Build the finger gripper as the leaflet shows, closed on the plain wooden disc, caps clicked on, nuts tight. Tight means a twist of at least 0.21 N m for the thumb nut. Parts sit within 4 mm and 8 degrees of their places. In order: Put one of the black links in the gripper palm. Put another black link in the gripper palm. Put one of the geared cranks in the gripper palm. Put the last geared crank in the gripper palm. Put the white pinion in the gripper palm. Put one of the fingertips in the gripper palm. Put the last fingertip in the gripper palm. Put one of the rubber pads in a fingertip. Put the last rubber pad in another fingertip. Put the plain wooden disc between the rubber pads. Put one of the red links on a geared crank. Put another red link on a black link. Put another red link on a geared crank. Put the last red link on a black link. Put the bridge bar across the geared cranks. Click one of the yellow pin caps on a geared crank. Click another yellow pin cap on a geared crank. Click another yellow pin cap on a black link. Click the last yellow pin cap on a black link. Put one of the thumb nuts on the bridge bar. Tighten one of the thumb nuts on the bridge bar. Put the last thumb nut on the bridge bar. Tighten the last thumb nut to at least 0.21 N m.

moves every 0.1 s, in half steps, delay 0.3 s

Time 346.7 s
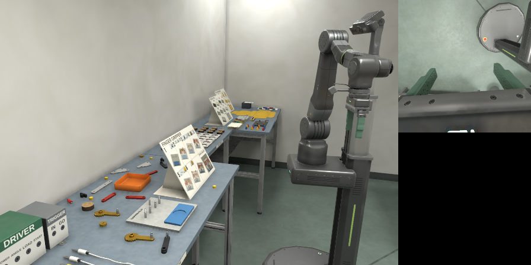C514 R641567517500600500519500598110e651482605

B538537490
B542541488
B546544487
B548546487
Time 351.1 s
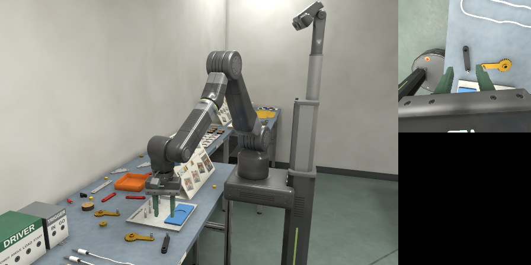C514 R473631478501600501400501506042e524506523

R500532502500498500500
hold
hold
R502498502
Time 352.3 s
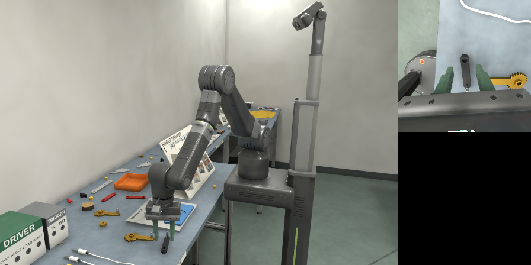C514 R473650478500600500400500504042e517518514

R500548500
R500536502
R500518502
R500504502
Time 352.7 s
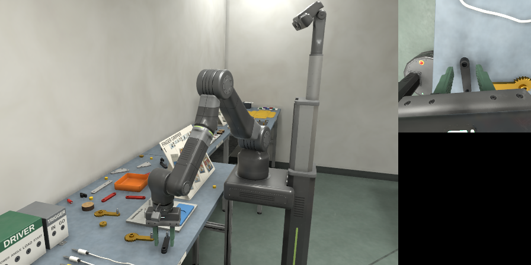C514 R472657478500600501400500505042e516522512

hold
R502500502498500500460
R502500502498500500460
R500498502500500500460
R500498500500500500470
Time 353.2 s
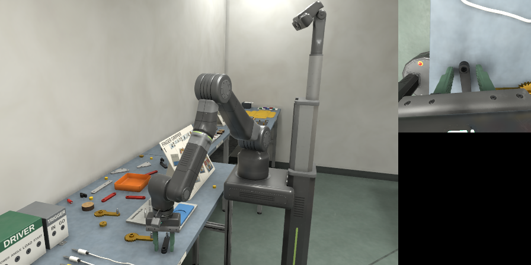C514 R472660478500600500400500505042e514525510

hold
hold
hold
hold
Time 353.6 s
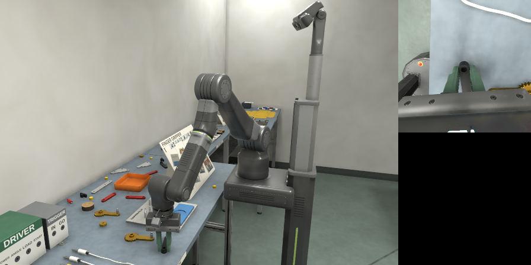C514 R472661478500600500400500505019e514525510

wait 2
R501466506500502500500
R499436514500506500500
R496424543500522500500
R491430575500538500500
R485454602500552500500
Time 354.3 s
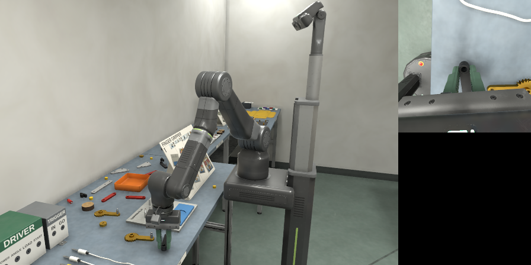C514 R472656479500600500400500506019e515523511

R482480616502560500500
R483496620502562500500
R485498620500562500500
R485500620500562500500
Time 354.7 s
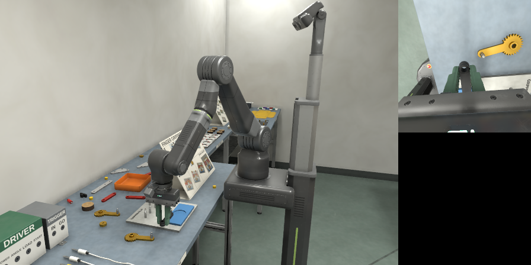C514 R470644493500600499405500532019e516511524

R483498620502562500500
R483498620502564500500
R484498620502562500500
R484502618500560500500
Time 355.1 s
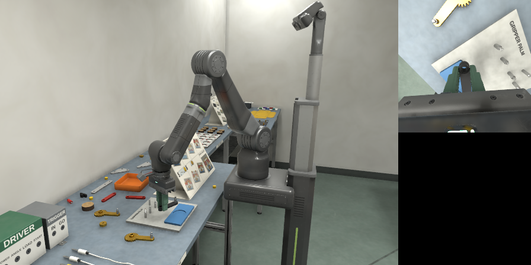C514 R466644519500600499431501572019e511505536

R486504612500558500500
R489508585502546500500
R493512555502528500500
R496510526502514502500
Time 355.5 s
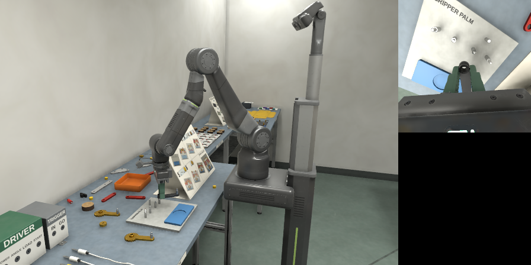C514 R462644548500600499477501597019e505503550

hold
R502498502500500500500
hold
hold
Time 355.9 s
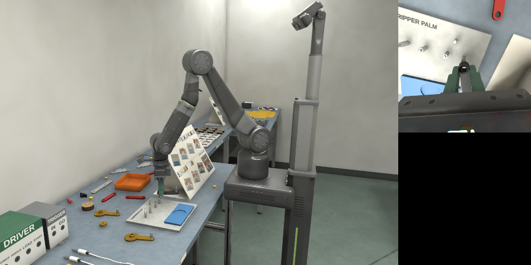C514 R460646559500600500496500600019e500504557

R502502498
R500506498
R500516500
R500526500
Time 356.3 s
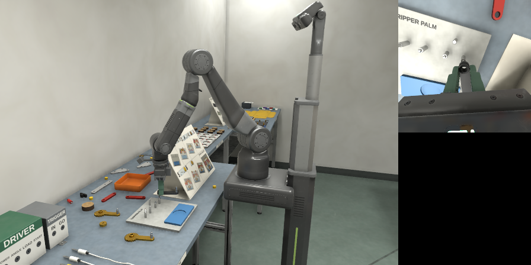C514 R460646559500600500496500600019e500504557

R502532500
R502532502
R502530502
R502526502500500500510
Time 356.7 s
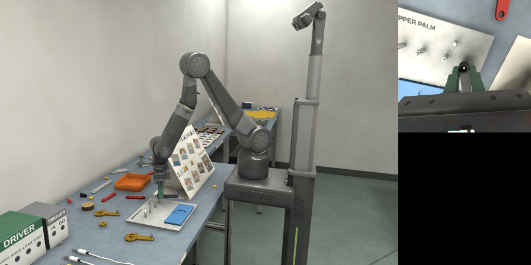C514 R460650558500600500496500600019e497507556

R502514502500500500507
hold
R504498502
hold
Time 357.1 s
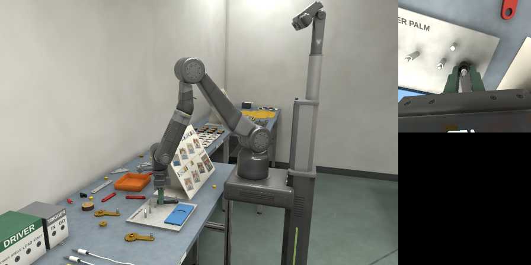C514 R460658558501600500496500600020e493512554

hold
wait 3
R500466500
R492434499500502500516
R455430492500516500500
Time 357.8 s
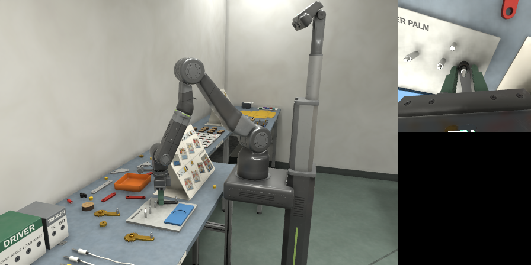C514 R460658558500600500496500600026e492512554

R414446485500532500500
R389470496500540500500
R383490514500542500500
R392498548500544500500
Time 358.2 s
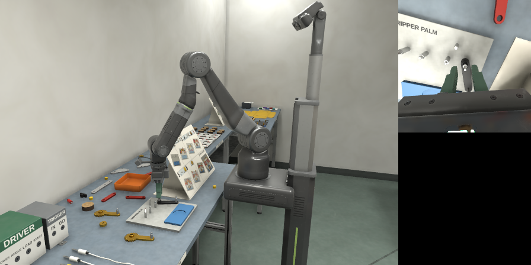C514 R456647558500600500501500600026e498506557

R410498576500544502500
R437498602500544502500
R460498616500544502500
R481500622500544502500
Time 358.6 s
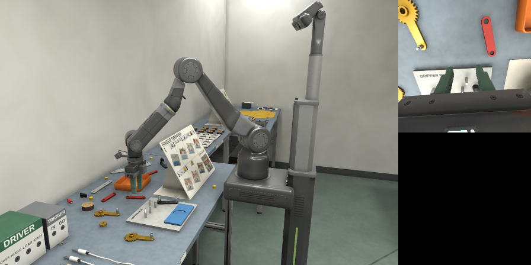C514 R431643561501600500533500594042e489513561

R495498625500544502500
R505498626500544500500
R513498625500542500500
R519498625502538500500
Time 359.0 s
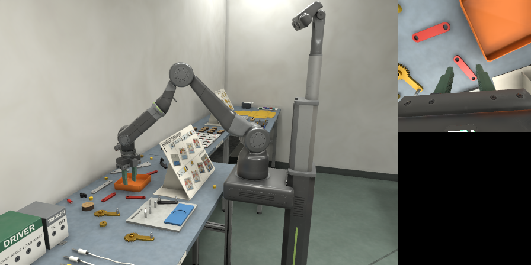C514 R420643585500600500562500578042e483517575

R523498622502532500500
R527500622502518500500
R531500622
R533498622
